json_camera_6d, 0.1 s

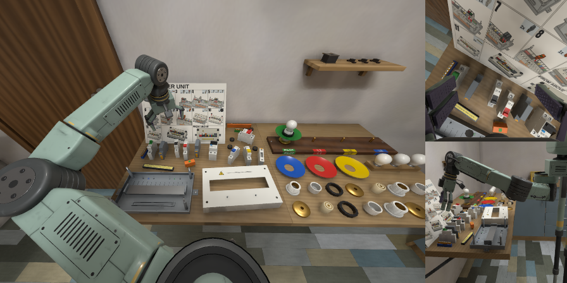R -198 -87 629, -8 50 86, 87 -39 31, 120. Base. Head 0 42. Camera 515, 0 -74 -67
{"arm": {"position": [-0.198, -0.087, 0.629], "rotation": [-0.489, -0.775, 0.400, 0.869, -0.389, 0.307], "gripper": 0.120}, "base": [0.000, 0.000, 0.000], "head": [0.001, 0.734]}

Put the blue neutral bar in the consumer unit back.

{"arm": {"position": [-0.197, -0.078, 0.624], "rotation": [-0.616, -0.687, 0.385, 0.783, -0.481, 0.394], "gripper": 0.120}, "base": [0.000, 0.000, 0.000], "head": [0.001, 0.734]}
